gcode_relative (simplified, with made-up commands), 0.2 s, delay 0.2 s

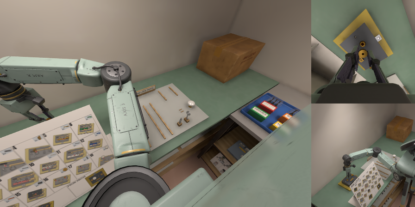R 715 240 117, 0 0 -100, 79 -62 0, 23. Base. Head -30 48. Camera 224 -39 534, 58 -34 -74, -50 -87 0

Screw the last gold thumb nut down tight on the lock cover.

G91 G1 X1.2 Y12.1 Z-8.0 A0.3 B-0.1 C1.1 S14.3
